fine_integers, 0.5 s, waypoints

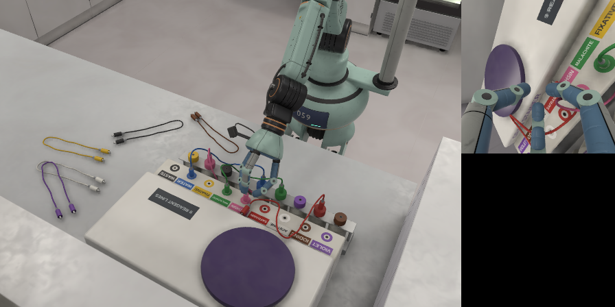R 710 73 197, 72 -1 -69, -69 9 -72, 24, tips 0 -20 147, 17 10 146, -18 10 147. Base. Camera 1360 392 1027, -62 -35 -70, -50 86 1
71020,7317,19733,-16580,18117,-7161,2444,0,-2018,14656,1734,1028,14629,-1762,1014,14670,0,0,0

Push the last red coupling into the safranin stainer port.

71516,7152,15888,-17641,17784,-7236,2421,0,-2034,14653,1740,1040,14625,-1768,1028,14666,-56,49,-5
